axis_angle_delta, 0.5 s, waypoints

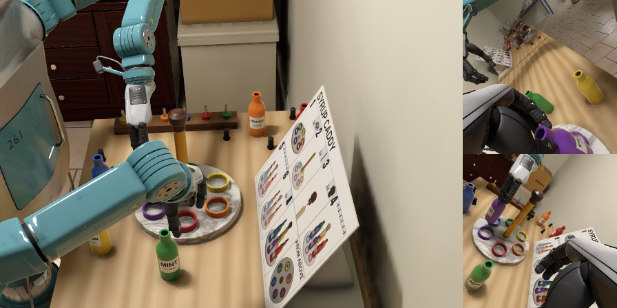R 510 -145 247, 0 0 -100, 11 99 0, 59, tips 15 10 124, 21 84 125, 4 84 125. L 337 94 186, 2 -1 -100, -36 93 -2, 13, tips 15 -32 124, 24 -60 126, 6 -60 125. Base. Camera 789 -874 1026, -20 74 -64, 97 23 -4

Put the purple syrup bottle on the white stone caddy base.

right position: 0.0 0.0 0.0; gripper: 6.0; thumb: 0.0 0.1 0.0; index: 0.0 0.0 0.0; middle: 0.0 0.0 0.0
left position: 1.2 -2.3 -0.6; rotation: -0.08 -0.14 0.99 10.4; gripper: 0.0; thumb: 0.3 -1.9 -0.7; index: -0.3 1.2 -0.4; middle: 0.0 0.9 -0.4
base: 0.0 0.0 0.0
